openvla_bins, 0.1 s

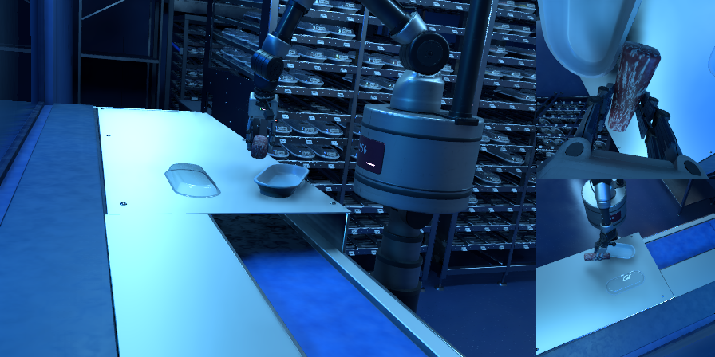R -25 -113 1647, -9 82 57, -100 -10 -1, 48. Camera 1285, 10 -97 -24

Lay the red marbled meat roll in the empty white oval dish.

137 132 112 127 135 130 99
